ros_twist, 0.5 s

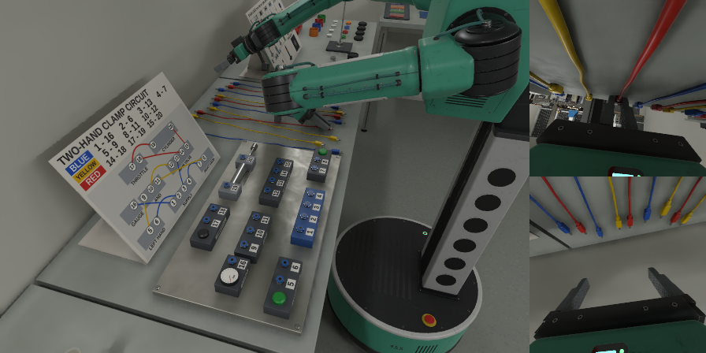R 801 -211 139, 81 -2 -59, 2 100 0, 110. L 385 -82 15, -81 0 -58, 1 -100 0, 12. Base. Camera 273 991 684, 23 -73 -65, -96 -29 -1

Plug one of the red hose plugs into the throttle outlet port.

right_twist: {linear: {x: 0.000, y: 0.000, z: 0.000}, angular: {x: 0.00, y: 0.00, z: 0.00}}
right_gripper: {position: 0.110}
left_twist: {linear: {x: 0.008, y: 0.003, z: 0.026}, angular: {x: -0.02, y: -0.08, z: -0.01}}
left_gripper: {position: 0.000}
cmd_vel: {linear: {x: 0.000, y: 0.000}, angular: {z: 0.000}}
